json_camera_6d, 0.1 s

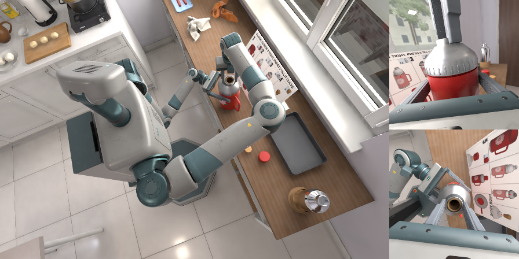R 181 -258 1028, 15 32 94, 99 -7 -13, 53. L 217 -216 1114, 86 43 -28, -49 85 -21, 118. Base. Camera 1174, -15 -32 -94
{"right": {"position": [0.181, -0.258, 1.028], "rotation": [-0.024, -0.945, 0.326, 0.989, -0.070, -0.130], "gripper": 0.053}, "left": {"position": [0.217, -0.216, 1.114], "rotation": [-0.147, -0.316, -0.937, -0.487, 0.848, -0.209], "gripper": 0.118}, "base": [0.000, 0.000, 0.000]}

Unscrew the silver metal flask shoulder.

{"right": {"position": [0.181, -0.259, 1.028], "rotation": [-0.023, -0.945, 0.327, 0.989, -0.069, -0.128], "gripper": 0.067}, "left": {"position": [0.216, -0.216, 1.114], "rotation": [-0.147, -0.317, -0.937, -0.489, 0.847, -0.209], "gripper": 0.108}, "base": [0.000, 0.000, 0.000]}
